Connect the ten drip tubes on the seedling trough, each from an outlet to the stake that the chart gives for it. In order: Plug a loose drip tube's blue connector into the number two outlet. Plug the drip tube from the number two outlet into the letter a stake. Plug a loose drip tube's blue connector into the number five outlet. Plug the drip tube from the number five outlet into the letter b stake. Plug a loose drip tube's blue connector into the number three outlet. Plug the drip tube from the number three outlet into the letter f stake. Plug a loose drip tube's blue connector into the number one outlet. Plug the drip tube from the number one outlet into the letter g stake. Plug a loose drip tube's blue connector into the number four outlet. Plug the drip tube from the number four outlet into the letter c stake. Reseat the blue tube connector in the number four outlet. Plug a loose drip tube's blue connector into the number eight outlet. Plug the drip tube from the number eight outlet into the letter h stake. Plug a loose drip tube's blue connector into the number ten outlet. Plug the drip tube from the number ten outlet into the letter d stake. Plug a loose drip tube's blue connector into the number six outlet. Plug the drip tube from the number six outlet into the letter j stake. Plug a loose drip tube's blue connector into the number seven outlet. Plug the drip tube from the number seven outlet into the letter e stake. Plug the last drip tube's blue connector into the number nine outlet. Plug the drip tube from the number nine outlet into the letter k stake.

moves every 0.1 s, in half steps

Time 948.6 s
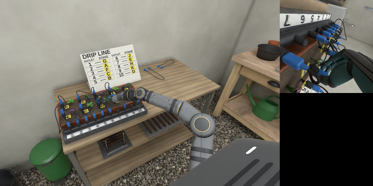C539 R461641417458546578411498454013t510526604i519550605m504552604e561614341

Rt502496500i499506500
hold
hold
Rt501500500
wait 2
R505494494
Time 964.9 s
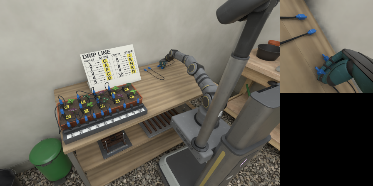C539 R555674565507599511437495577008t513527605i518547605m503548605e594624467

hold
R502498499
R502490499
R503476497
R504456493504496501500
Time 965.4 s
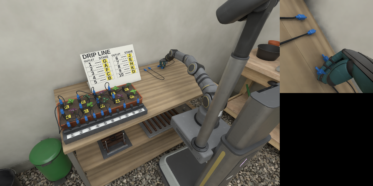C539 R555673565507599511437495577008t513527605i518547605m503548605e594623467

R505438488508492500500
R507422481518486497500
R510412476524482495500
R514412475529476493500
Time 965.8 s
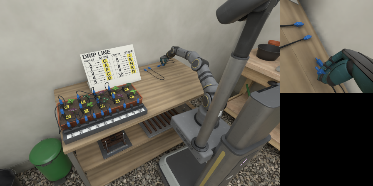C539 R556663563507598519432491573008t513527605i518547605m503548605e599612464

R516414475534472494500
R514418477538470493500
R512420478538470493500
R510422476540470493500
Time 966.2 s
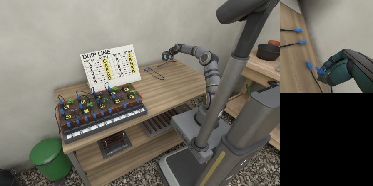C539 R558650560506593537422481560008t513527605i518547605m503548605e607600457

R509422474538470493500
R511422472538470493500
R511418472538468493500
R511416472538468493500
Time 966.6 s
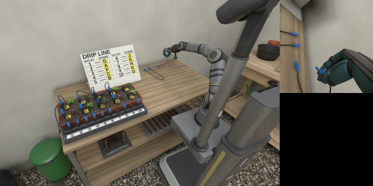C539 R559638557502583556413474542008t513527605i518547605m503548605e616594452

R509416472537468491500
R506416471540470493500
R506416469540470493500
R507416469538470493500
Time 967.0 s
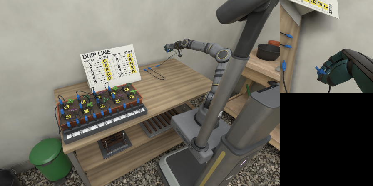C539 R560625553495570571407471522008t513527605i518547605m503548605e625593447

R510414470538468493500
R510414470538468493500
R509414468540468493500
R506412469540470493500
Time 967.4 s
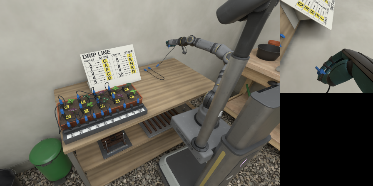C539 R561613549487558580404472504008t513527605i518547605m503548605e634596445

R501412468540470493500
R499408469538470495500
R499408467538470495500
R499408469538468493500
